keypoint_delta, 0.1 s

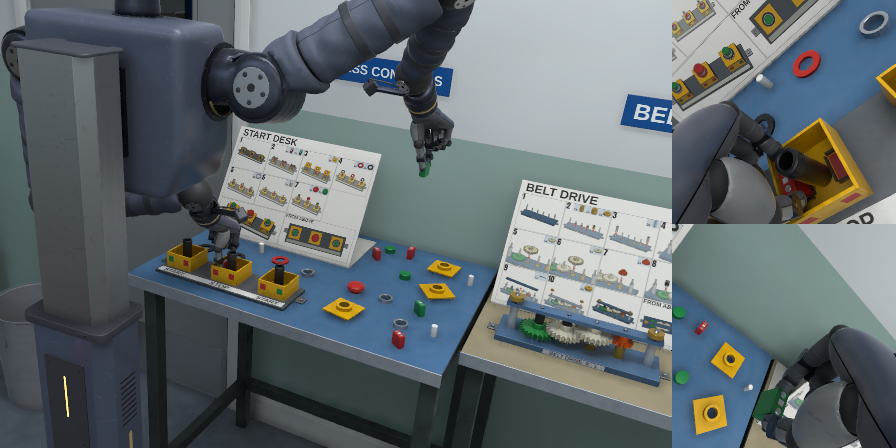R 225 376 1310, 13 99 -7, 47 0 88, 10, tips 15 30 124, 15 63 125, 6 45 63, -10 43 56, -22 42 51. L -204 657 1332, -4 100 2, -41 0 -91, 11, tips 15 -28 124, 15 -64 125, 7 -45 63, -10 -43 56, -22 -42 51. Camera 700, 3 38 93, 100 -8 0

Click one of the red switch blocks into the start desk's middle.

R500500500504500509495500492t504536484i507465482m500500500r500500500l500500500 L500498500499499496502499504t500502500i500498500m500500501r500500500l500500500
